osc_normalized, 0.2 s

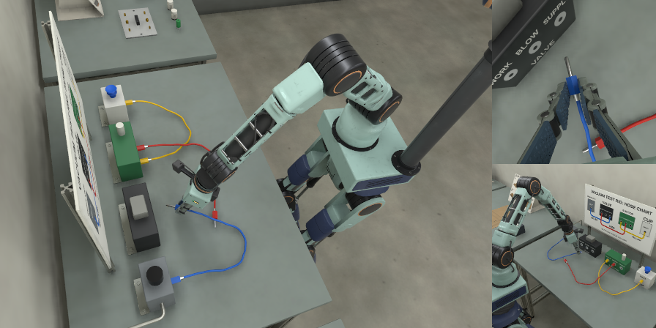R 582 82 66, 31 -15 -94, -44 -90 0, 16. Camera 642 589 1061, -24 -52 -82, -96 24 13

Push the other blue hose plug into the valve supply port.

[0.045, -0.106, 0.004, 0.000, 0.002, 0.152, 1.00]
